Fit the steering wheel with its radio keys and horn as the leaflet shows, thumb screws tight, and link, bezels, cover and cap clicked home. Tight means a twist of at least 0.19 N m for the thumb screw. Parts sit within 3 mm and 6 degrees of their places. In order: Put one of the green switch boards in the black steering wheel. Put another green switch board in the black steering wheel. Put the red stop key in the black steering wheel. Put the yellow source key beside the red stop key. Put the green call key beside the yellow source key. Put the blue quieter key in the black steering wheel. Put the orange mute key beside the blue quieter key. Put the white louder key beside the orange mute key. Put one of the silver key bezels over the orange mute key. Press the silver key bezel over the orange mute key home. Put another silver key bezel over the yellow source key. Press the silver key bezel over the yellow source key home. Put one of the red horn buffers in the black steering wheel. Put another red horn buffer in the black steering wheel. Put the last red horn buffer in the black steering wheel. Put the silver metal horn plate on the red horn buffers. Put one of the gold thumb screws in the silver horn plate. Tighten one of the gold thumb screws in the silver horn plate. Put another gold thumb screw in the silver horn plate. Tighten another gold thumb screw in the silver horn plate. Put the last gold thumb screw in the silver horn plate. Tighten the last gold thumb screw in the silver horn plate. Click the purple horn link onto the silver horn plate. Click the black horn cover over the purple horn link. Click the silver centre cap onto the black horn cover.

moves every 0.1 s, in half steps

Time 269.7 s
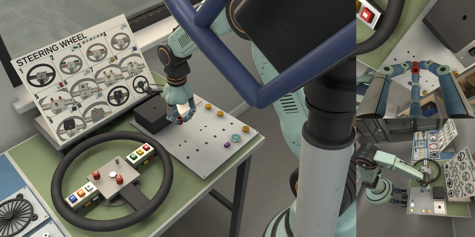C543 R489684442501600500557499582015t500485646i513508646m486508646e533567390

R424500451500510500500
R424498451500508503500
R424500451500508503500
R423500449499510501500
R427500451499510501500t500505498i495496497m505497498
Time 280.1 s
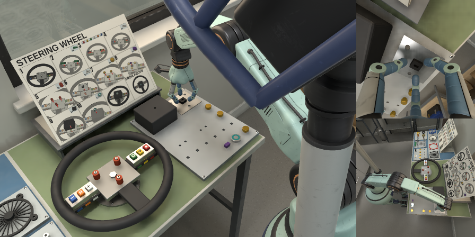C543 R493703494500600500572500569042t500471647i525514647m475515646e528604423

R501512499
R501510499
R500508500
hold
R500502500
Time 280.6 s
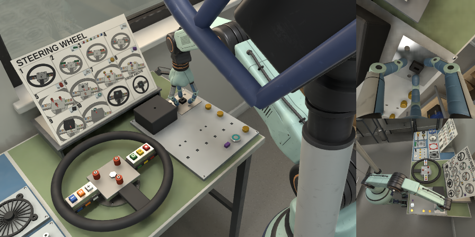C543 R493705494500600500572500569042t500471647i525514647m475515646e528605424

hold
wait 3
Rt500505500i495498500m504498500
hold
Rt500505500i495498500m504498500
Rt500505500i496497500m504497500
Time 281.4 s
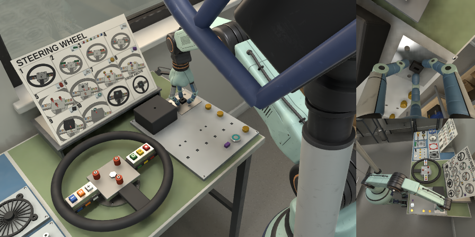C543 R493705494500600500572500569032t500476647i520512647m479513646e528605424

Rt500505500i496497500m504497500
Rt500505500i496497500m504497500
Rt500505500i499500500m504498500
Rt500505500m504498500
Rt500502499i496498498m503498499
Rt500506496i488493494m509495495
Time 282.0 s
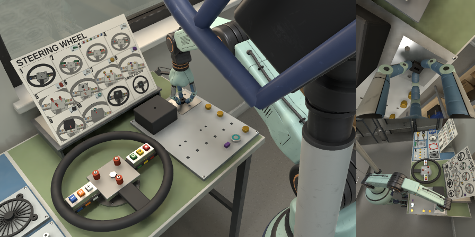C543 R493705494500600500572500569023t500483647i519511647m483510647e528605424

Rt500508496i485491493m512494494
Rt500508496i487493494
hold
Ri488495495m512495494
hold
Ri487495494m513495494
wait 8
Ri486496494m513496494
hold
hold
hold
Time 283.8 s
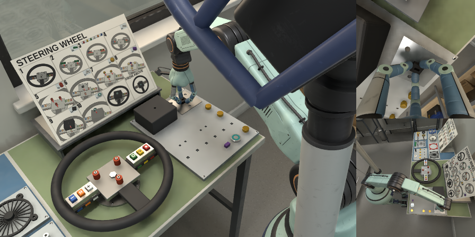C543 R493705494500600500572500569019t500484646i516509646m484509646e528605424

R500496500
R500494500
R500494500
R500492500
R500490500
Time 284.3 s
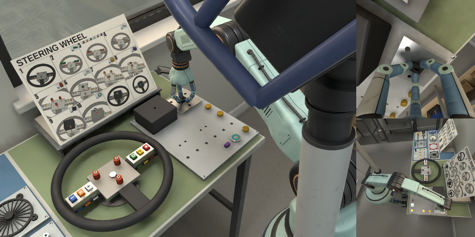C543 R493704494500600500572500569019t500484645i516509646m484509646e528604423

R500488500i486496494m514496493
R500486500i485496493m515496492
R500486500t500508496i483495492m517495491
R500488500t500509496i482494491m518494491
hold
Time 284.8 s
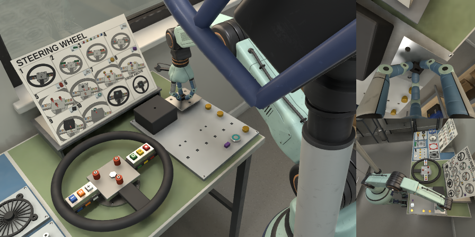C543 R493701494500600500572500569019t500485645i516509646m484509646e528603423

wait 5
R500498500
hold
hold
hold
R500494500t500507497i481494491m519494491
R500488500
R500480500
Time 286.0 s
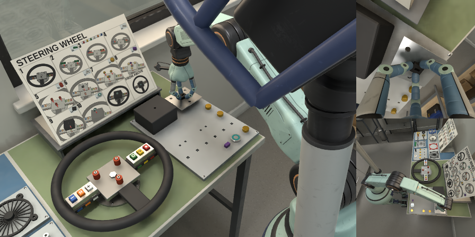C543 R493699494500600500572500569019t500485645i516509646m484509646e529602422

R501474499
R501468499
R500462500
R500454500
R499452496
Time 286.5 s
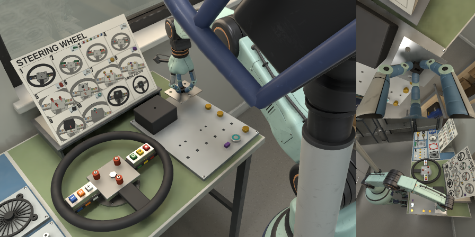C543 R493690494500600500572500569019t500485645i516509646m484509646e530598421

R492456488
R484468474
R475480455501500499500
R468492442
R464496438
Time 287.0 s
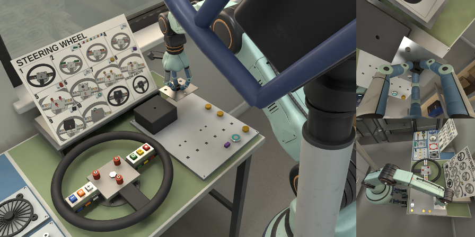C543 R489683487500600501572499569019t500485645i516509646m484509646e528590414

R464498441
R464500441t500506497i481495490m520494489
R465500439
R464498438
R465500439500500500500i481495491m519495490
